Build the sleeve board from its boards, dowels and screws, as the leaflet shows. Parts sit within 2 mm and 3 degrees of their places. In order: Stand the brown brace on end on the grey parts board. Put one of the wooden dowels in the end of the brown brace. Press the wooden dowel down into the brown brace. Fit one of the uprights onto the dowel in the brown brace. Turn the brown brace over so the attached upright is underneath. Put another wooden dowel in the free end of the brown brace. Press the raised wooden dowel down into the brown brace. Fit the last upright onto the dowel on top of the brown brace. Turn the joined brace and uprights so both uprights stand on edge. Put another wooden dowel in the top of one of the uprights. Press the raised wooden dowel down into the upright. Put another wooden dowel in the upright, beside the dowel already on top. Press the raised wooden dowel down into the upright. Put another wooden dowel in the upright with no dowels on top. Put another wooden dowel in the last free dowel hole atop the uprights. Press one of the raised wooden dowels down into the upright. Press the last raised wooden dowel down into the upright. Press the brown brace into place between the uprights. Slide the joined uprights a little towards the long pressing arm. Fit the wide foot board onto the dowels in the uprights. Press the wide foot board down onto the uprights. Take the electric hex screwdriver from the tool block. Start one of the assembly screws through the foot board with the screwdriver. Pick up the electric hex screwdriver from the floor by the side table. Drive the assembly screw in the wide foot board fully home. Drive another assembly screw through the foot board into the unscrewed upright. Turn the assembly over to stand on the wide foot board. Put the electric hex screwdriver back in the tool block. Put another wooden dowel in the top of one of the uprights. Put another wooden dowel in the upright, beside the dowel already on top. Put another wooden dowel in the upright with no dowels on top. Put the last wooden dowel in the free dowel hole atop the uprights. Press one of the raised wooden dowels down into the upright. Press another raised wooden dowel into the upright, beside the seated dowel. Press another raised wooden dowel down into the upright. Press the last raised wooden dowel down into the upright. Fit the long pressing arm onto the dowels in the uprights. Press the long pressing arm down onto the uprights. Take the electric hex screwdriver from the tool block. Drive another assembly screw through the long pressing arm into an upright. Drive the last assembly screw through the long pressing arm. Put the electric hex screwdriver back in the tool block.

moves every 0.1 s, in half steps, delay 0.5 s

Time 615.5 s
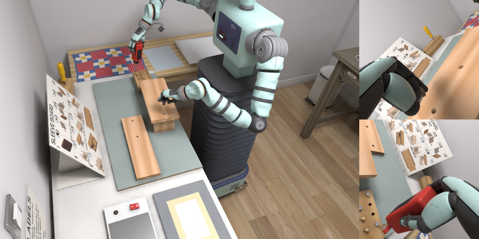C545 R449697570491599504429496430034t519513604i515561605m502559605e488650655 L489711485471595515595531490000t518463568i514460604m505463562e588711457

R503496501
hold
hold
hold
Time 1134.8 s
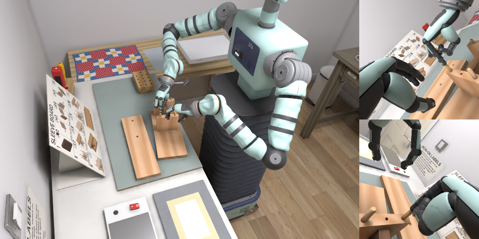C545 R484717477493594466449467421000t518537568i515540605m505536563e495678584 L501707459469594516594532490036t513485605i518436606m504436605e592701404

R500510500
R499510503
R498510501
R498512501
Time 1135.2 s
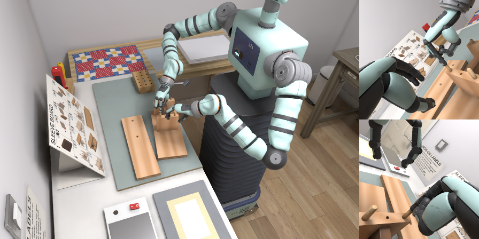C545 R484717477493594465449467421000t518537568i515540605m505536563e495679584 L501707459469594516594532490036t513485605i518436606m504436605e592701404

R498514501
R498516501
R497518502i499500500
R497518502
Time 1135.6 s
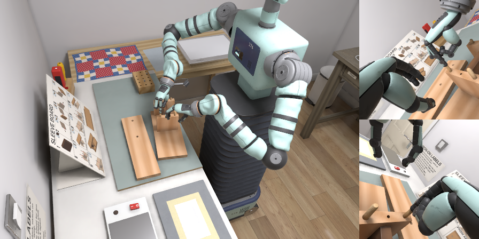C545 R484718477493593465449467421000t518537568i515540605m505536563e495679584 L501707459469594516594533490036t513485605i518436606m504436605e592701404

R498520501i499501500
R498522501
R497522502
R499524503i499501500e502506499
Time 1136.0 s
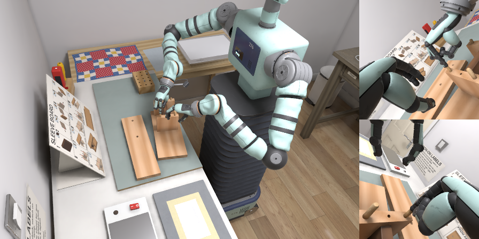C545 R483719477493593465449466421000t518537568i515539604m505536563e496680584 L501707459469594516594533490036t513485605i518436606m504436605e592701404

R499526503
R498526501
R498526501
R499528503
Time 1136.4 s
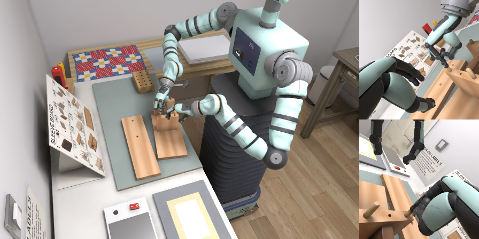C545 R483719477493593465449466421000t518537568i515538604m505536563e496680583 L502707459469594516594533490036t513485605i518436606m504436605e592701404

R498530504
Ri499502501
R498528501
Ri499503501
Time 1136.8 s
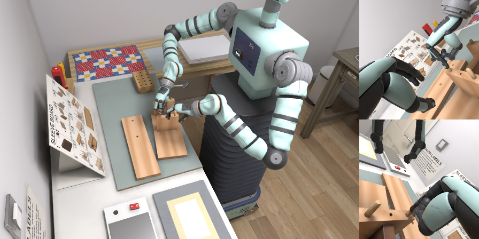C545 R483720477493593465449466421000t518536568i515538604m505536563e496680583 L502707459469594516594533490036t513485605i518436606m504436605e592701404

Ri499504501
hold
hold
Ri499504501
R496530500i499503501
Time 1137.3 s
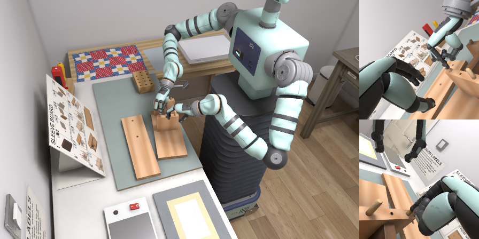C545 R484721477493593464449466421000t518537568i514540605m505536563e496680583 L502707459469594516594533490036t513485605i518436606m504436605e592701404

R496532500
R497532499i499504501
R497532499i499503501
hold
hold
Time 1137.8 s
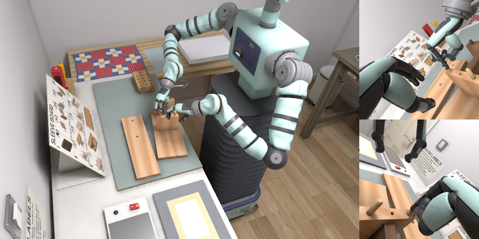C545 R484721477493593464449466421000t518537568i514540605m505536563e496680583 L502707459469594516594533490036t513485605i518436606m504436605e592701404

hold
Ri499501500
hold
hold
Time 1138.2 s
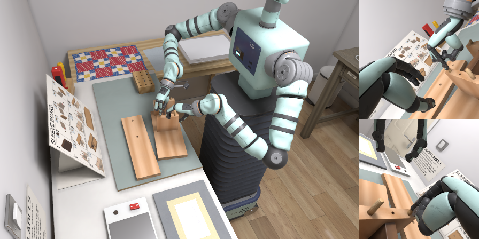C545 R484721477493593464449465421000t518537568i514541605m505536563e496681583 L502707459469594515594533490036t513485605i518436606m504436605e592701404

R497526499
R498522501i499501500
R500516500
R500508500
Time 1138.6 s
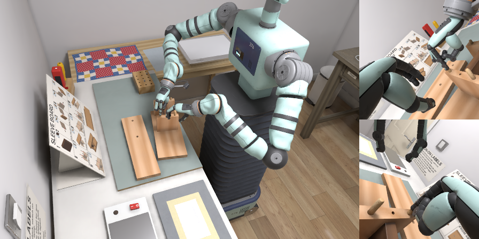C545 R484721477493593464449465421000t518537568i514541605m505536563e496681583 L502707459469594515594533490036t513485605i518436606m504436605e592701404

R501504502
R503500501
R503492501i500500501
R503482501i500499500
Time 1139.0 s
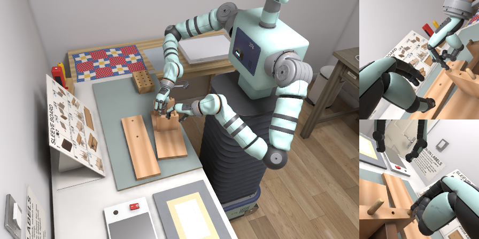C545 R484721477493593465449466421000t518537568i514541605m505536563e496681583 L502707459469594516594533490036t513485605i518436606m504436605e592701404

R505470501
R513464502
R525474504
R536488507
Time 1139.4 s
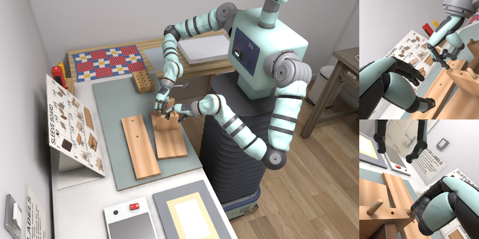C545 R484720477493594465449467421000t518537568i514542605m505536563e496680583 L501707459469594516594532490036t513485605i518436606m504436605e591701404

R542492508
R543494507
R543496507
R539498507e504510500
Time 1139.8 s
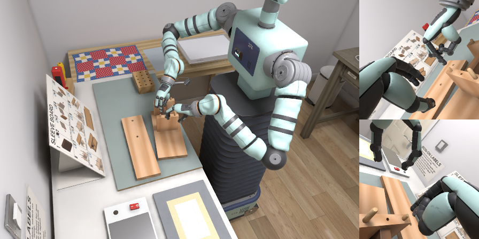C545 R486715477493594466449467421000t518537568i514540604m505536563e495678584 L501707459469594516594532490036t513485605i518436606m504436605e592701404

R531504505
R520510502
R510510501
R504508502
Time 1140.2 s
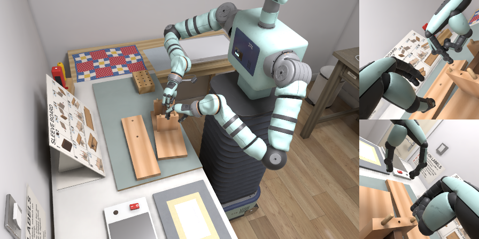C545 R495713479493594465449467421000t518537568i514540604m505536563e497682584 L501707459469594516594532490036t513485605i518436606m504436605e592701404

hold
hold
hold
R502498503
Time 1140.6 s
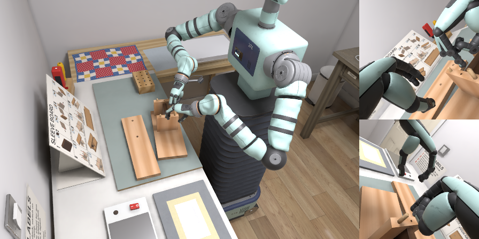C545 R500715480493594466449467421000t518537568i514540604m505536563e498684584 L501707459469594516594532490036t513485605i518436606m504436605e591701404

hold
R504500502
R504504502
R502504503
R501504502i500502501
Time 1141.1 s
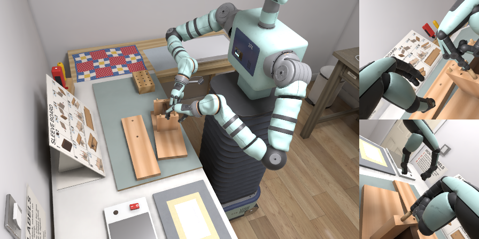C545 R500716480493594466449467421000t518537568i514540604m505536563e498684585 L501707459469594516594532490036t513485605i518436606m504436605e591701404

R500506500
R500506500
R500508500i500499500
R498510501
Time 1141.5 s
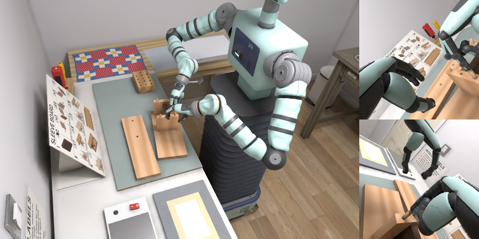C545 R500717480493594465449467421000t518537568i514541605m505536563e499685585 L501707459469594516594532490036t513485605i518436606m504436605e592701404

R497510499i500498499
R497512499
R498512501
R499512503i500501500
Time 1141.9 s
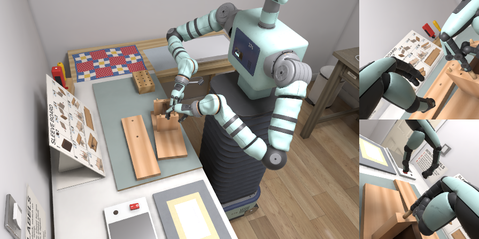C545 R500718480493594465449467421000t518537568i515541605m505536563e499685585 L501707459469594516594532490036t513485605i518436606m504436605e591701404

R498514501
R498516501i499502501
R498518501i499503501
R498518501i500499500
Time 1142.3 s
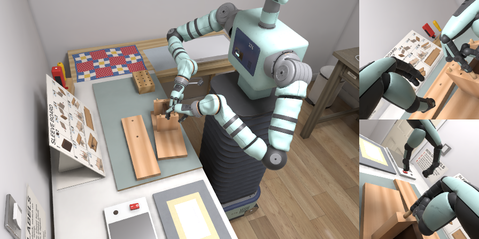C545 R500718480493593465449467421000t518537568i515540604m505536563e499685585 L501707459469594516594533490036t513485605i518436606m504436605e591701404

R497520499
R497522499i500501500
R497522502i500501500
R498524504
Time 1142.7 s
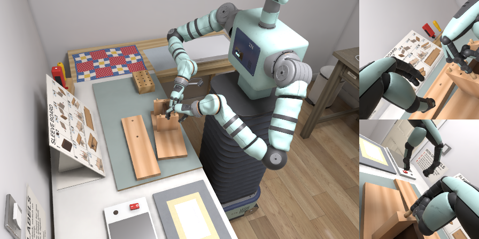C545 R500719480493593465449466421000t518537568i514540604m505536563e500686585 L501707459469594516594533490036t513485605i518436606m504436605e591701404

R499526503i499500500
R498526501
R497528502i500501500
R497530502i499502501
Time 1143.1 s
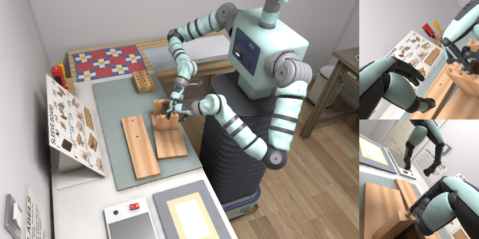C545 R500720480493593465449466421000t518536568i515538604m505536563e500686585 L501707459469594516594533490036t513485605i518436606m504436605e591701404

R498530501
R498532501
R497534502i499503501
R496534500
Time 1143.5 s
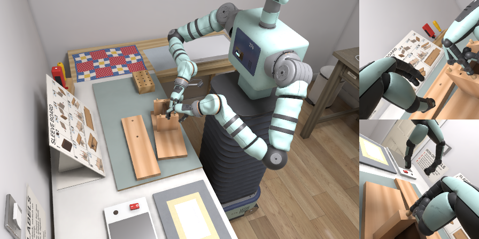C545 R500720480493593464449466421000t518536568i515539604m505536563e500687586 L502707459469594516594533490036t513485605i518436606m504436605e591701404

hold
hold
hold
R495532499
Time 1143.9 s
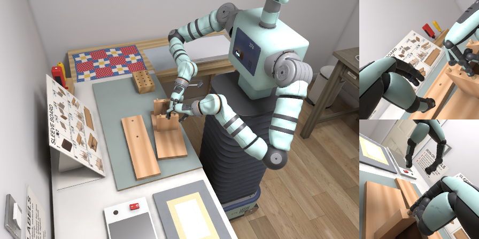C545 R500721480493593464449466421000t518537568i514540605m505536563e501687586 L502707459469594516594533490036t513485605i518436606m504436605e591701404

hold
Ri499500500
hold
hold
R497526499
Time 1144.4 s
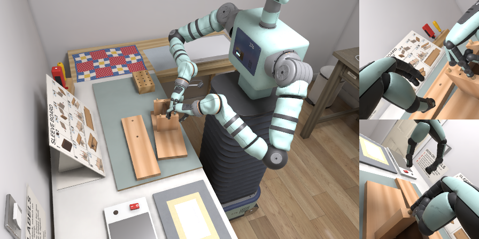C545 R500721480493593464449465421000t518537568i514541605m505536563e501687586 L502707459469594515594533490036t513485605i518436606m504436605e591701404

R497522499i500499500
R497514499
R500508500
R502504499
R503498501
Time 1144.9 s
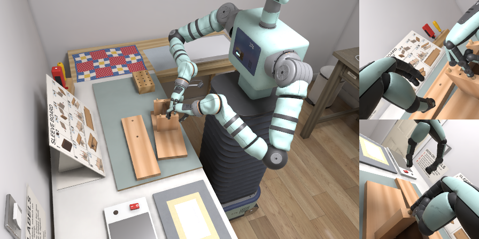C545 R500721480493593464449466421000t518537568i514541605m505536563e501687586 L502707459469594515594533490036t513485605i518436606m504436605e591701404

R504488502
R502478503e491482501
R493474511
R483480522
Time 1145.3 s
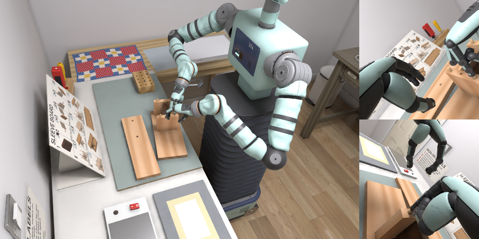C545 R500721480493594465449467421000t518537568i514541605m505536563e501687586 L501707459469594516594532490036t513485605i518436606m504436605e591701404

R475488529
R471494533
R470496536
R470496536
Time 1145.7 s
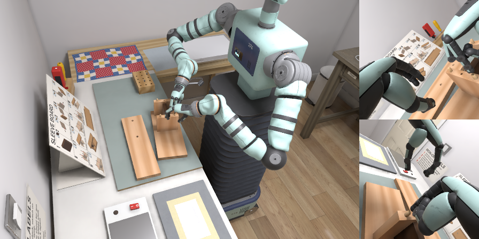C545 R499717481493594466449467421000t518537568i514540605m505536563e499684586 L501707459469594516594532490036t513485605i518436606m504436605e592701404

R472496535
R473498532
R471498533
R467498535
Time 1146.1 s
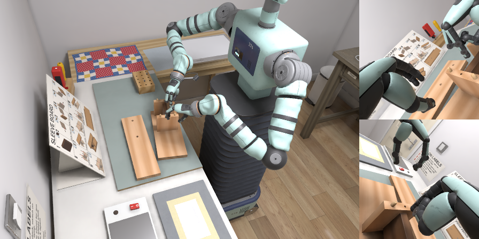C545 R493716488493594466449467421000t518537568i514540605m505536563e499678594 L501707459469594516594532490036t513485605i518436606m504436605e592701404

R467496535
R473498532
R479506524
R488514514
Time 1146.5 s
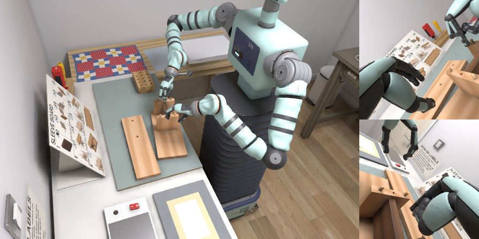C545 R485716497493594465449467421000t518537568i514540605m505536563e500672602 L501707459469594516594532490036t513485605i518436606m504436605e592701404

R497512506
R501508502
hold
hold
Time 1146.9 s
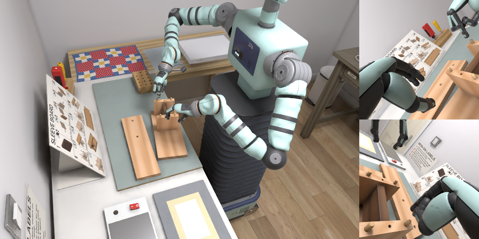C545 R479716502493594465449467421000t518537568i514540605m505536563e501667607 L501707459469594516594532490036t513485605i518436606m504436605e592701404

R504498500
hold
hold
hold
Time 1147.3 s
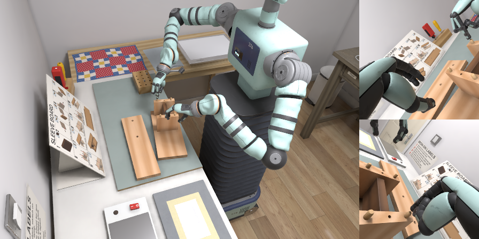C545 R479719503493594466449467421000t518537568i514540605m505536563e502668607 L501707459469594516594532490036t513485605i518436606m504436605e592701404

R501498502
R500498504
R502500503
R503502501
R503502501
R503504501
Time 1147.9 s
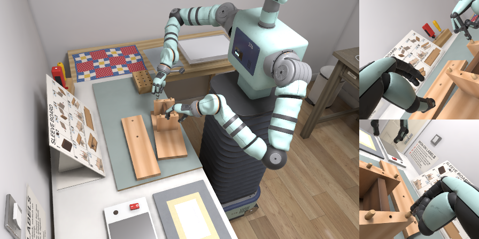C545 R479719503493594466449467421000t518537568i514540605m505536563e502668607 L501707459469594516594532490036t513485605i518436606m504436605e592701404

R500504500
R498506501
R501508502
R501508502
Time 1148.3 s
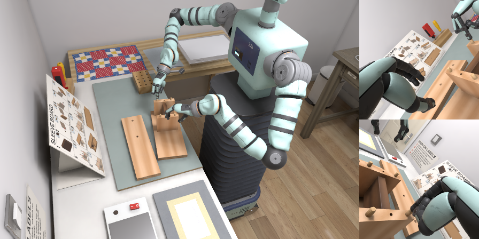C545 R479720504493594465449467421000t518537568i514540605m505536563e502669608 L501707459469594516594532490036t513485605i518436606m504436605e592701404

R498510501
R497514499
R498516501
R498518501
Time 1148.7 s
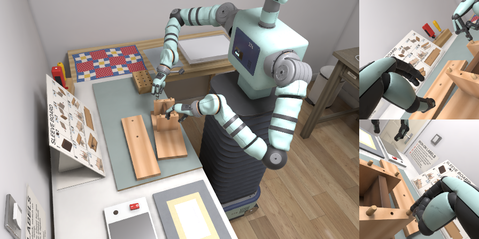C545 R479720504493593465449467421000t518537568i514541605m505536563e503669608 L501707459469594516594533490036t513485605i518436606m504436605e592701404

R496522500
R496524500
R497526502
R497528502
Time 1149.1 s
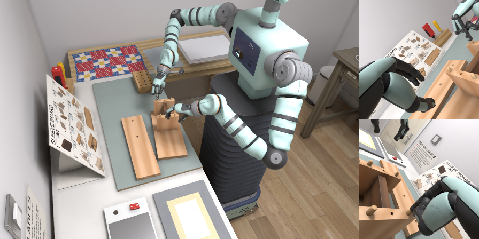C545 R479721503493593465449466421000t518537568i514540604m505536563e502669607 L501707459469594516594533490036t513485605i518436606m504436605e592701404

R497530502e500512496
R497532502
hold
hold
